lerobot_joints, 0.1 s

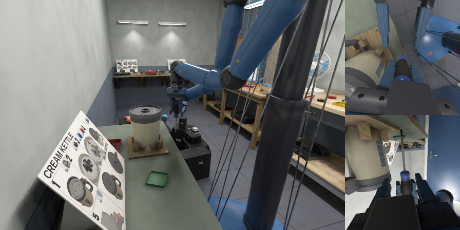R joints 50 1 62 66 -114 49, 347 -242 157, 29 95 -14, -95 28 -11, 57. L joints -56 22 76 -1 -98 -57, 355 -191 189, 2 1 -100, -92 39 -1, 33. Torso joints 842. Base. Camera 480 739 507, -10 -93 -35, -99 11 1
{"right_j1.pos": 49.6, "right_j2.pos": 1.2, "right_j3.pos": 62.0, "right_j4.pos": 66.4, "right_j5.pos": -114.4, "right_j6.pos": 49.3, "right_grip.pos": 61, "left_j1.pos": -56.3, "left_j2.pos": 22.0, "left_j3.pos": 76.2, "left_j4.pos": -1.1, "left_j5.pos": -97.9, "left_j6.pos": -56.6, "left_grip.pos": 35, "t1.pos": 842.2, "forward.pos": 0.0, "left.pos": 0.0, "turn_left.pos": 0.0}

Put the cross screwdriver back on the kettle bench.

{"right_j1.pos": 51.1, "right_j2.pos": -1.0, "right_j3.pos": 62.5, "right_j4.pos": 69.9, "right_j5.pos": -114.0, "right_j6.pos": 53.4, "right_grip.pos": 61, "left_j1.pos": -56.3, "left_j2.pos": 22.0, "left_j3.pos": 76.2, "left_j4.pos": -1.1, "left_j5.pos": -97.9, "left_j6.pos": -56.7, "left_grip.pos": 0, "t1.pos": 842.3, "forward.pos": 0.0, "left.pos": 0.0, "turn_left.pos": 0.0}
